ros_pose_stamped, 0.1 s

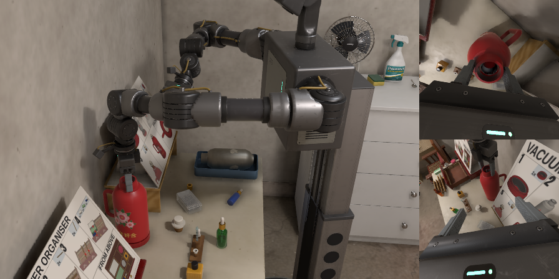R 468 -154 1220, 44 66 -61, 84 -55 1, 110. L 618 64 1090, -1 0 -100, 13 -99 0, 61. Base. Camera 525 1297 1955, -12 -86 -50, -99 13 1
right_pose: {position: {x: 0.4676, y: -0.1541, z: 1.2200}, orientation: {x: -0.789, y: -0.428, z: -0.389, w: 0.207}}
right_gripper: {position: 0.1098}
left_pose: {position: {x: 0.6182, y: 0.0639, z: 1.0901}, orientation: {x: -0.998, y: -0.063, z: 0.003, w: 0.001}}
left_gripper: {position: 0.0609}
base: {forward: 0.0000, left: 0.0000, turn_left: 0.000}

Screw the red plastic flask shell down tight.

right_pose: {position: {x: 0.4676, y: -0.1541, z: 1.2199}, orientation: {x: -0.789, y: -0.428, z: -0.389, w: 0.207}}
left_pose: {position: {x: 0.6183, y: 0.0638, z: 1.0824}, orientation: {x: -0.998, y: -0.064, z: 0.002, w: 0.001}}
left_gripper: {position: 0.0509}
